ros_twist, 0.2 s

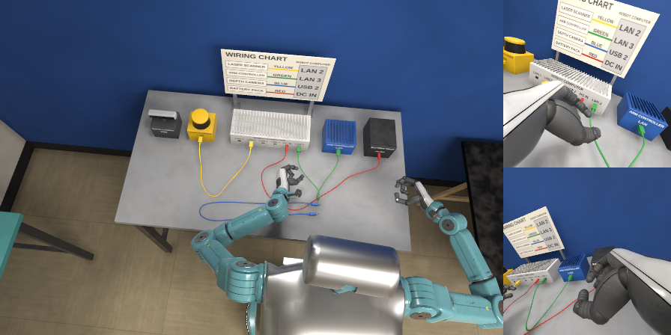R 449 -276 181, 15 85 -50, 99 -15 4, 8, tips 18 30 106, 18 64 108, 7 43 74. L 514 72 118, 50 -70 -51, -80 -59 2, 12, tips 15 -28 125, 15 -66 125, 6 -43 74. Base. Camera -51 215 1434, 40 3 -92, 9 -100 1

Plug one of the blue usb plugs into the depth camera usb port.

right_twist: {linear: {x: 0.000, y: 0.000, z: 0.000}, angular: {x: 0.00, y: 0.00, z: 0.00}}
right_gripper: {position: 0.009}
right_thumb: {thumb_x: 0.000, thumb_y: 0.000, thumb_z: 0.000}
right_index: {index_x: 0.000, index_y: 0.000, index_z: 0.000}
right_middle: {middle_x: 0.000, middle_y: 0.000, middle_z: 0.000}
left_twist: {linear: {x: -0.021, y: -0.038, z: 0.006}, angular: {x: 0.08, y: -0.16, z: -0.12}}
left_gripper: {position: 0.012}
left_thumb: {thumb_x: 0.000, thumb_y: 0.000, thumb_z: 0.000}
left_index: {index_x: 0.000, index_y: 0.000, index_z: 0.000}
left_middle: {middle_x: 0.000, middle_y: 0.000, middle_z: 0.000}
cmd_vel: {linear: {x: 0.000, y: 0.000}, angular: {z: 0.00}}
